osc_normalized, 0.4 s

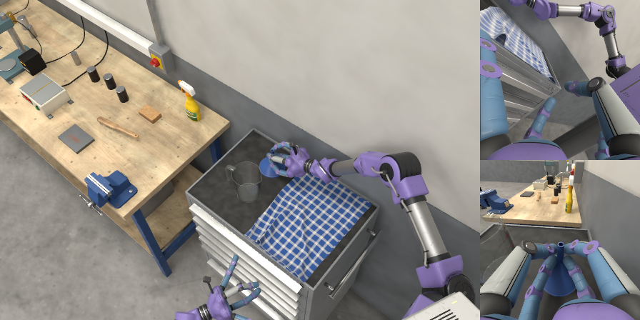R 833 -540 95, 94 -1 -34, -24 -72 -65, 19, tips 0 -19 178, 20 2 178, 2 20 178, -18 -2 178. L 565 -36 57, -49 -87 6, 10 2 99, 33, tips 0 26 179, 145 0 159, 0 -26 179, -146 0 158. Camera 166 390 1640, 40 -43 -81, -80 -60 -7

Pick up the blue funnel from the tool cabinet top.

[-0.003, -0.005, 0.043, -0.001, 0.001, -0.007, 0.97, 0.000, 0.000, 0.000, 0.003, -0.018, 0.006, -0.007, 0.008, 0.008, -0.016, 0.012, 0.006, 0.000, 0.000, 0.000, 0.000, 0.000, 0.000, 0.67, 0.000, 0.000, 0.000, 0.000, 0.000, 0.000, 0.000, 0.000, 0.000, 0.000, 0.000, 0.000]
